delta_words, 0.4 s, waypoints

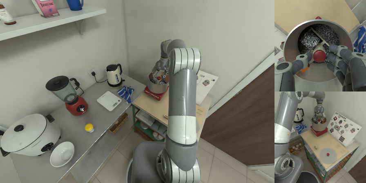R 202 609 691, -4 100 0, -100 -4 -8, 45, tips 0 -35 176, 30 32 178, 0 33 179, -30 32 178. Base. Camera 1745, 0 76 64, 100 0 0

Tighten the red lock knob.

R down 4 ccw 36 close 12t500505500i500495500m500493499r500495500 B501500500
